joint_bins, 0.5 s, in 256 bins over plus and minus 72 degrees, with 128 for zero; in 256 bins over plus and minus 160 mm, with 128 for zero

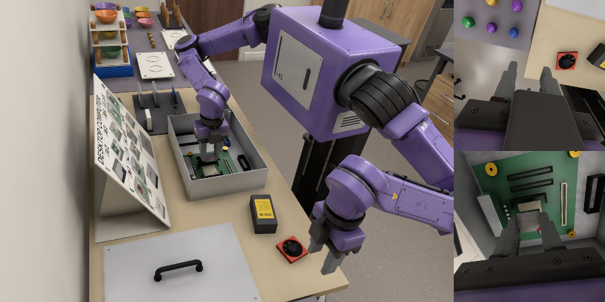R joints 60 35 96 124 -78 -116 41, 335 -55 77, -1 -1 -100, -100 9 1, 34. L joints 138 130 51 140 -51 -145 71, 280 420 170, 0 0 -100, -7 -100 0, 40. Torso joints 786. Base. Camera 652 685 740, -35 -70 -62, -92 39 8

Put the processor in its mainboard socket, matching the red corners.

125 127 127 126 124 130 126 89 128 128 127 128 127 128 128 108 129 128 128 128
